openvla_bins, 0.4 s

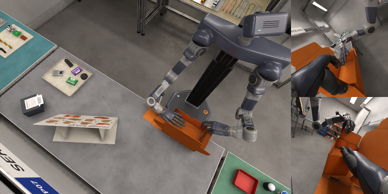R 205 160 1227, 45 47 76, 70 35 -62, 29, tips 51 105 75, 26 144 96, 4 154 102, -17 145 97, -40 124 84. L 399 198 1077, -42 28 87, 85 46 26, 62, tips 15 -7 124, 24 -84 126, 6 -84 126, -10 -40 66, -21 -39 60. Base. Camera 1183, 5 -43 -90

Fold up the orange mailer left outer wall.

128 128 128 128 128 128 75 127 128 128 128 128 128 128 128 128 128 128 128 128 127 129 173 162 103 136 101 131 62 129 109 125 127 140 127 128 140 126 128 128 126 128 128 126 128 128 128
